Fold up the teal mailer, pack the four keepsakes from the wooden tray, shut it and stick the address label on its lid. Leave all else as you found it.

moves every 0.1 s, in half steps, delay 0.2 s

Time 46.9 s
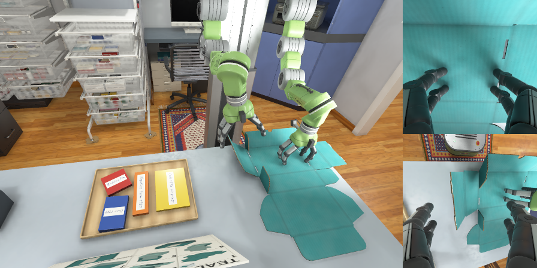C541 R542613379526596504595474518126t518426646i518574646m482574646r482426646e521570451 L604650387499600499598501517080t518548646i518452647m482452646r482548646e611600464

R531486501499500506500t500506502i500493503m500493503r500507503 L503492510
R552472505499500508500t500502500i500497500m500497500r500503500 L506450511i500505501r500494501
R561476510499500508500t500503499i500497499m500496499r500503499 L512414506499510498500i500502499r500498500
R557488514498500507500t500505499i500496499m500495499r500504499 L519402511497522500500t500497500i500501499m500504500r500499499
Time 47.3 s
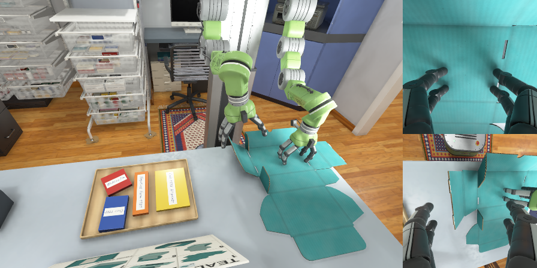C541 R544612378525597504595475518126t518428647i518572647m482572647r482428647e522569451 L605649388500600500598500517078t518548646i518454648m482452646r482546648e611600464

R551504516498500507500t500510499i500491499m500491499r500509499 L522408521496542498500i500502499m500506501r500497499
R545512513498500507500t500510500i500489500m500489500r500511500 L526420530495560497500t500494500i500506499m500509500r500493499
R545516505499500506500t500509500i500489500m500489500r500510500 L531442546493568495500t500496497i500501496m500504497r500499496
R545518503499500506500t500506500i500489500m500495500r500510500 L537462560495570494500t500496500i500504498m500504499r500497498
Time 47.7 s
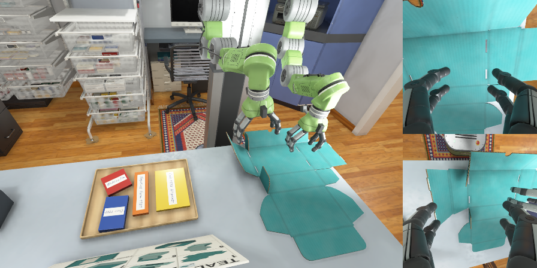C541 R556609380519598504596481519114t518435647i518565647m482564647r482435647e527567451 L608631390500600498600500502073t518546646i518457647m482455646r482542647e612595464

R548520503499500506500t500505500i500490500m500495500r500510500 L540482573495570494500t500495501i500506498m500506500r500495498
R548520506497500505500t500505500i500494500m500493500r500511500 L541496577495570494500t500496494i500502493m500503493r500499493
R546522507497500505500t500507500i500492500m500488500r500510500 L538506577497568492500t500498493i500501493m500501493r500500493
R541526506497500505500t500508500i500493500m500488500r500506500 L536512571495564491500t500499493i500499493m500499493r500501493
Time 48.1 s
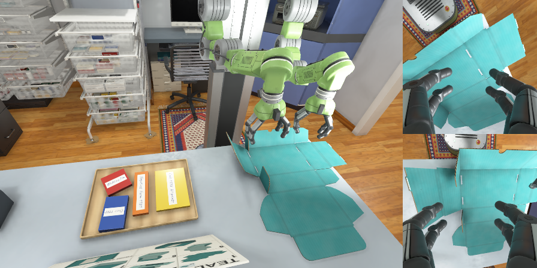C541 R565613380514599503597485518090t518445647i518551647m482555647r482448647e532568450 L615622401501600492589495455062t518540646i518462644m482461645r482538644e614593476

R535532503498500504500t500508500i500489500m500488500r500508500 L531516562495556491500t500498495i500501495m500501494r500499495
R530544502499500506500t500508500i500488500m500488500r500507500 L526522553498550491500r500498496
R524558501498500507500t500508500i500495500m500495500r500505500 L522524544499544493500t500498497i500501498
R518576504497500510500t500508500i500495500m500495500r500505500 L518524539499538493500t500498497i500503496m500503495r500497496
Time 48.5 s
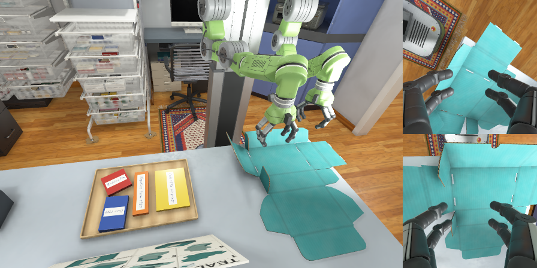C541 R574618381510599502598489519072t518454647i518542647m482541647r482458647e537570450 L622623415502599487561488421056t518537638i518464636m482464637r482536636e616599491

R512594503496500511500t500501500 L519522534498534494500t500497496m500503496
R508596504496500511500t500504499i500490498m500490498r500509498 L518522532498530494500t500497497i500501500m500501500r500499500
R502566503t500503500i500498500m500499500r500503500 L516522530498528494500t500498501i500504499m500504500r500496499
R500526503497500502500i500497500m500497500r500503500 L514520527498526494500t500501500i500500499m500500499r500500499
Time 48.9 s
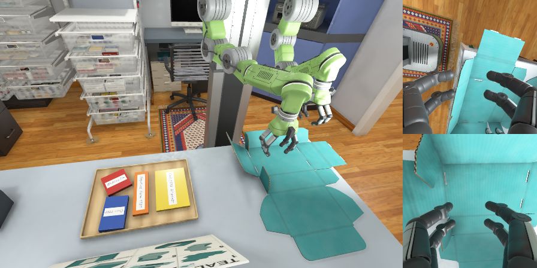C541 R578632381504600501598496519056t518463647i518535647m482534647r482464647e541576449 L626627423503599485535485408050t518534633i518468632m482468631r482532632e616605499

Rt500507499i500494499m500494499r500507499 L508514517499516496500t500500501i500501499m500501499r500499499
Rt500502500i500502500m500502500r500499500 Lt500499497i500499499m500499499r500502499
Lt500499499i500499500r500501500
Lt500499499
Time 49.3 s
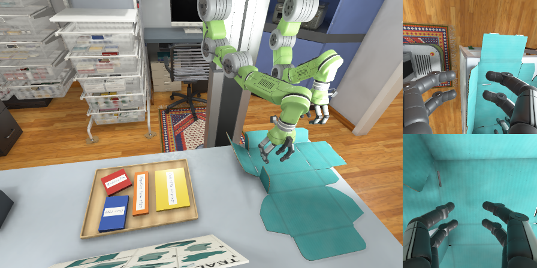C541 R579641381500600500598500519047t518467647i518529646m482529646r482470646e542579449 L630631428503598482518482403048t518533632i518469631m482469631r482531631e616610504

hold
Lt500500499
R497498502r500499500 L497502502
R495496504
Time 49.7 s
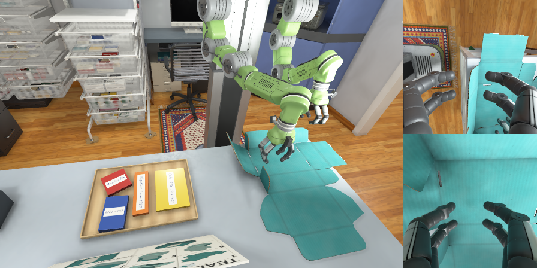C541 R579641381500600500598500519049t518468647i518532646m482532646r482468646e542579449 L630631428504598483518482403047t518531631i518469631m482469631r482532631e616610504

R497496505 L497502502
R497500505 Le496454518
hold
hold
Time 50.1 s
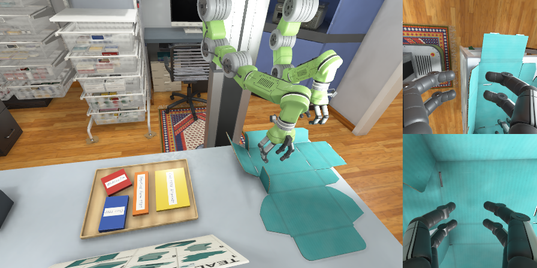C541 R578640381500600500598500519049t518468647i518533646m482532646r482467646e542579450 L629631428504598483518482403047t518532630i518468631m482469631r482532631e616610504

hold
R501518502
R503542508
R505558509
